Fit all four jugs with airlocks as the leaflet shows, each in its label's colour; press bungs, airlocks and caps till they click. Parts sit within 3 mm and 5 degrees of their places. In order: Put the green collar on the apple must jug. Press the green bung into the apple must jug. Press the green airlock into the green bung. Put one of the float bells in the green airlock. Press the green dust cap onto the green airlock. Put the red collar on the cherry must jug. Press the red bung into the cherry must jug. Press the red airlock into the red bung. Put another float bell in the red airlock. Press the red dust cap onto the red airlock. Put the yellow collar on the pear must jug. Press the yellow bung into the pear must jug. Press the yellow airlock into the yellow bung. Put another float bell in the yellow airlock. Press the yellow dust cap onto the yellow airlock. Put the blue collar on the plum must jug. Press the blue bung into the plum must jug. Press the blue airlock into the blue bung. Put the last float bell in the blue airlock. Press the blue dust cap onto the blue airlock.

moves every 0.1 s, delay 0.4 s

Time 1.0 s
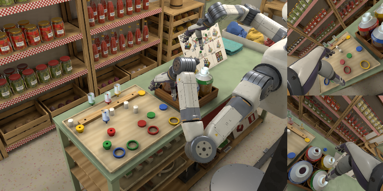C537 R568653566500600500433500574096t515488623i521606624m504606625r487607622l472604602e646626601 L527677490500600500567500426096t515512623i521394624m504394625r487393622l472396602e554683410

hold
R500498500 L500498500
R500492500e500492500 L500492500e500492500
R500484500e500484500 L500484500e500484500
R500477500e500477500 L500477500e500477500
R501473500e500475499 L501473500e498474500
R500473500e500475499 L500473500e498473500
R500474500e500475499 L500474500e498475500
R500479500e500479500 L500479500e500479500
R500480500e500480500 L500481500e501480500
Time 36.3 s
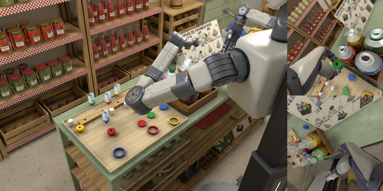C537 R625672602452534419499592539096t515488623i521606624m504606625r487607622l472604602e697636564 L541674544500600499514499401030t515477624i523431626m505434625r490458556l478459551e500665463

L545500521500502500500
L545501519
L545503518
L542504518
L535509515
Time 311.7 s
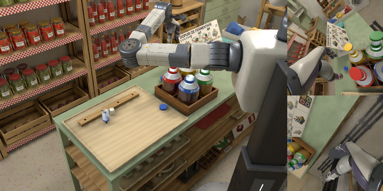C537 R692672588422533448515592536096t515488623i521606624m504606625r487607622l472604602e740637522 L543654582500600500446500416065t515493624i523414626m506413626r490460566l479461559e490628494

L488503531499517500500
L489508531500518499500
L489514529500517499500
L491527524500515500500
L492538519500511501500
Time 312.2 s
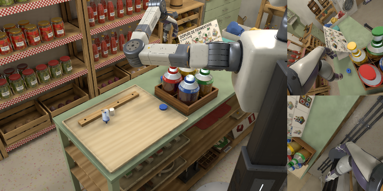C537 R692672588422534448515592536096t515488623i521606624m504606625r487607622l472604602e740636522 L539654592500600500431500428065t515493624i523414626m506413626r490460566l479461559e495633503

L494547512500508501500
L496549507500505501500
L499550504
L501551503
L501544502501500500500e504513497
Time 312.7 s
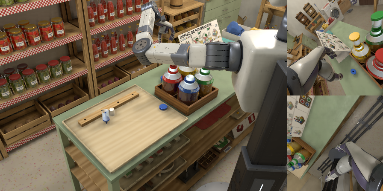C537 R692672588422534448515592536096t515488623i521606624m504606625r487607622l472604602e740636522 L535667605501600498415500448065t515493624i523414626m506413626r490460566l479461559e505639518

L501538500
L500528500
L500522499
L500511500
hold
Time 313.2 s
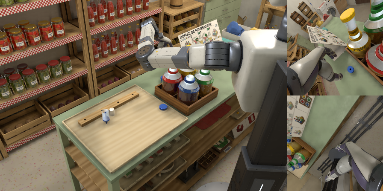C537 R692672588422533448515592536096t515488623i521606624m504606625r487607622l472604602e740636522 L535691607501600499413500451065t515493624i523414626m506413626r490460566l479461559e508647518

L500500500
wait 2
L499505500
L499511500
L500519500
L500525501
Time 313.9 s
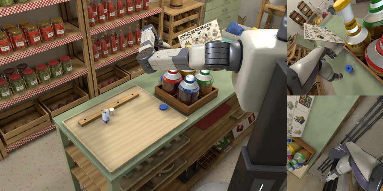C537 R692672588422533448515592536096t515488623i521606624m504606625r487607622l472604602e740636522 L535699607501600499413500451065t515493624i523414626m506413626r490460566l479461559e509650517

L501534500
L502539500
L501538499499500500500
L500531499
L500523499
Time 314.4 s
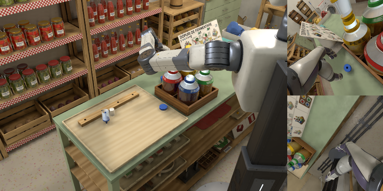C537 R692672588422533448515592536096t515488623i521606624m504606625r487607622l472604602e740636522 L534705607501600499413500451065t515493624i523414626m506413626r490460566l479461559e511653518

L500517499
L501509500
hold
L500500500
hold
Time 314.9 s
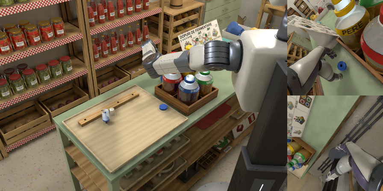C537 R692672588422533448515592536096t515488623i521606624m504606625r487607622l472604602e740636522 L535722606501600498413500451065t515493624i523414626m506413626r490460566l479461559e516659519

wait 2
L501503501
L502507501
L503510502
L502512502
L501512501
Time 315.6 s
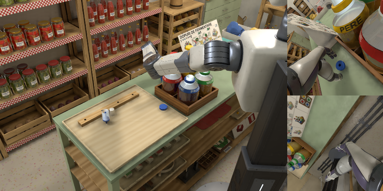C537 R692672588422533448515592536096t515488623i521606624m504606625r487607622l472604602e740636522 L535724606501600498413500451065t515493624i523414626m506413626r490460566l479461559e517660519

L500511500
L500509500
L500507500
hold
hold
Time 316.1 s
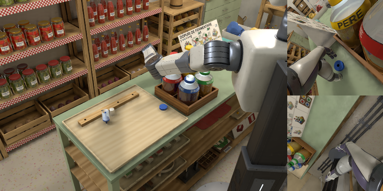C537 R692672588422533448515592536096t515488623i521606624m504606625r487607622l472604602e740636522 L536729607501600498413500451065t515493624i523414626m506413626r490460566l479461559e520661521

hold
Lt500495500i500504500m500505500
L500500500
Li500504500m500505500
Lt500496500i500505500m500505500
Lt500496500i500505500m500505500
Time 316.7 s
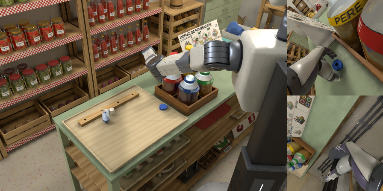C537 R692672588422533448515592536096t515488623i521606624m504606625r487607622l472604602e740636522 L536732607501600498413500451065t515493624i523414626m506413626r490460566l479461559e521662522

Lt500496500i500505500m500506500
Lt500496500i500505500m500506500
Lt500496500i500505500m500506500
Lt500496500i500505500m500506500
Lt500496500i500505500m500506500
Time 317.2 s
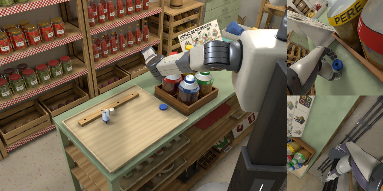C537 R692672588422533448515592536096t515488623i521606624m504606625r487607622l472604602e740636522 L536732607501600498413500451051t515487624i523421626m506421626r490460566l479461559e521662522

Lt500496500i500505500m500506500
Lt500495500i500506500m500506500
Lt500498500i500501500m500502499
Lt501483496i499507498m500508496r500499499l500500499
Lt503467490i498515495m499514493r500500497l500500497
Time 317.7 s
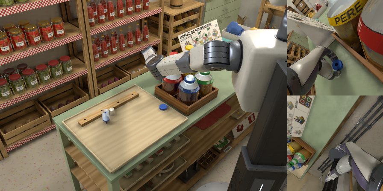C537 R692672588422533448515592536096t515488623i521606624m504606625r487607622l472604602e740636522 L536732607501600498413500451038t515481624i523428626m506430626r490460566l479461559e521662522

Lt505457483i498521493m499520491l501500497
Lt505459484r500500497
Lt505459484i498522493m499520492r500500497l501499498
Lr500500497l501499498
L500499500r500500497l500500498
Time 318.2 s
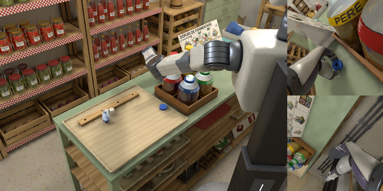C537 R692672588422533448515592536096t515488623i521606624m504606625r487607622l472604602e740636522 L536732607501600498413500451033t515479624i523430625m506433625r490460565l478461558e521662522

L500494500t505459483i496522492m501518492r500500497l500500498
L500487500
L500478500i496523492r500499497l500499498e488491496
L500471501
L499461501
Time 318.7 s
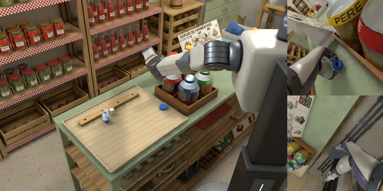C537 R692672588422533448515592536096t515488623i521606624m504606625r487607622l472604602e740636522 L536732607501600498413500451030t515478624i525431625m504435625r490460560l479460555e521662522

L499455501r499499499l500499499
L499452500
L499451500
L499450500r500498499
L499451500
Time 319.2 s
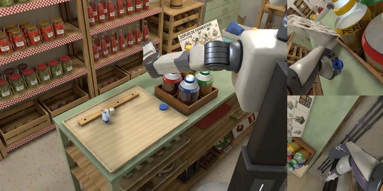C537 R692672588422533448515592536096t515488623i521606624m504606625r487607622l472604602e740636522 L536720607501600498413500451030t515478624i524431625m506435625r490459557l479459552e516658520

L499453499e491481501
L499452499
L499452499
L500451499500499499500
L501452495500497499500
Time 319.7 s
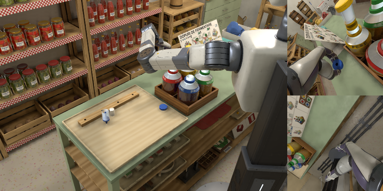C537 R692672588422533448515592536096t515488623i521606624m504606625r487607622l472604602e740636522 L535695607501600498413500451030t515478624i524431625m506435625r490457556l478458551e510650518

L504454491500495500500
L505457487500493500500
L506460484500490500500
L507470479500487500500e482487478
L508480475501486500500
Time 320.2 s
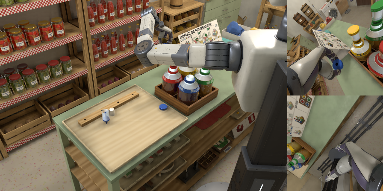C537 R692672588422533448515592536096t515488623i521606624m504606625r487607622l472604602e740636522 L535671606501600498414500449030t515478624i524431625m506435625r490457556l478458551e506641519

L510488471501484500500
L511493469501483500500
L511497471500484500500
L509499475500487500500
L507499482500490500500
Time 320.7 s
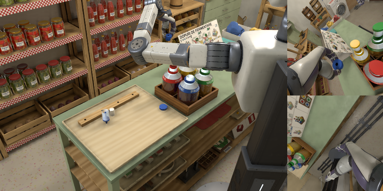C537 R692673588422533448515592536096t515488623i521606624m504606625r487607622l472604602e740637522 L538654597501600499425500434030t515478624i524431625m506435625r490457556l478458551e499635510

L505499488500493500500
L503499494t506459483m499517493
hold
hold
hold
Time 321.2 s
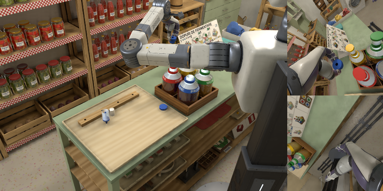C537 R692672587422533448515592536096t515488623i521606624m504606625r487607622l472604602e740637522 L542652584500600501443501418030t515478624i524431625m506435625r490457556l478458551e491629496

hold
L502500501 B500500502
L504500503 B500500504
L506500504500501500500 B500500506
L507500505500502500500 B500500508
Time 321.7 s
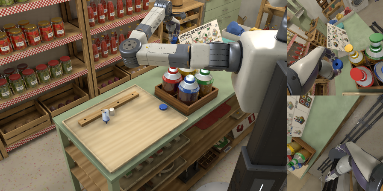C537 R692672588422533448515592536096t515488623i521606624m504606625r487607622l472604602e740637522 L543652582500600501446501416030t516478624i524431625m505435625r490457556l478458551e491629495

L509500506500502500500 B500500510
L511500508500502500500 B500500512
L513500509500503500500 B500500513
L515500509500504500500 B500500515
L516501510500504500500t504459483i497524492m501517493 B500500517
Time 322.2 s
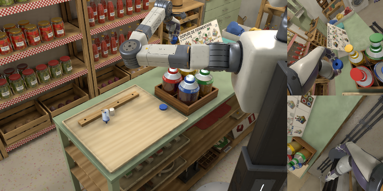C537 R689672589423533446515592536096t515488623i521606624m504606625r487607622l472604602e739637524 L543651582500600501446501416030t516478624i524431625m505435625r490457556l478458551e491630495

L518500511500504500500 B500500518
L519500512500504500500 B500500520
L521500513500504500500 B500500521
L521500513500504500500 B500500522
L522500514500505500500 B500500523
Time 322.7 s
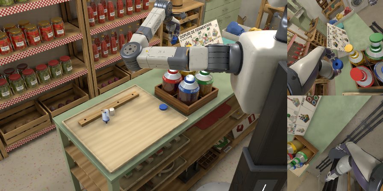C537 R681672592426533442513592537096t515488623i521606624m504606625r487607622l472604602e735637529 L543652582500600501446501416030t516478624i525431625m506435625r490457556l478458551e492634496

L523500514500505500500 B500500524
L524500515500505500500 B500500525
L525500515500505500500 B500500525
L524499515500505500500 B500500525
L525500515501505500500 B500500525
